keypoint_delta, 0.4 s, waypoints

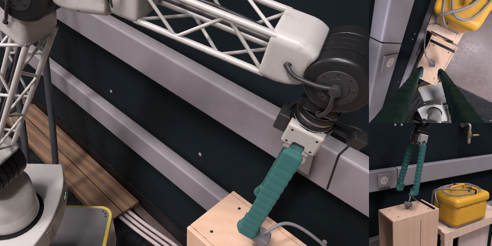R 159 695 548, -14 97 19, -48 10 -87, 70. Camera 1636, 0 64 77, 100 0 0

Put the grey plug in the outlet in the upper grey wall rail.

R494499505503505493505499480
